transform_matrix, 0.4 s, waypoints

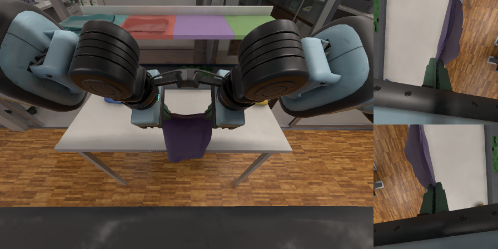R 422 -62 1070, 41 20 -89, 91 -1 42, 2. L 425 57 1069, 40 -21 -89, -91 1 -41, 2. Base. Head 0 52. Camera 173 0 1341, 62 0 -78, 0 -100 0
right matrix: -0.077 0.909 0.410 0.422 0.979 -0.008 0.203 -0.062 0.188 0.417 -0.889 1.070; gripper: 0.002
left matrix: -0.097 -0.911 0.400 0.425 -0.978 0.012 -0.210 0.057 0.187 -0.412 -0.892 1.069; gripper: 0.002
base: 0.000 0.000 0.000
head: -0.001 0.899

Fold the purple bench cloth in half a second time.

right matrix: -0.077 0.909 0.409 0.426 0.979 -0.008 0.203 -0.062 0.188 0.416 -0.890 1.067; gripper: 0.000
left matrix: -0.097 -0.911 0.400 0.429 -0.978 0.012 -0.210 0.057 0.186 -0.411 -0.892 1.067; gripper: 0.000
head: -0.001 0.898
